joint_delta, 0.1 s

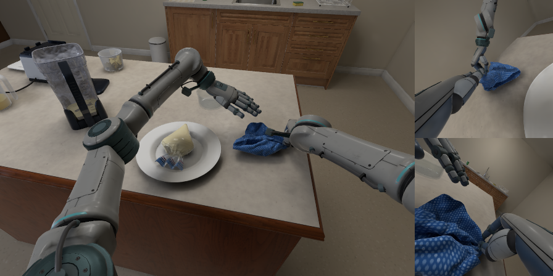R joints 113 -7 48 62 -83 -35 79, 688 146 924, 17 14 -97, 95 25 21, 0, tips 17 50 120, 21 62 123, 4 43 121, -12 49 120, -28 52 107. L joints 81 52 115 51 -31 -100 -43, 640 342 971, 11 -14 -98, -34 93 -16, 27, tips 56 -104 74, 27 -141 92, 5 -150 97, -18 -141 93, -40 -120 81. Torso joints 758. Camera 116 49 1420, 59 44 -68, 59 -81 0

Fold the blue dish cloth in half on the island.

R498500500499500501498501t500510495i499492498m500500500r500501499l500500500 L536398501329524441433499t500500500i500501501m500501500r500500500l500500500
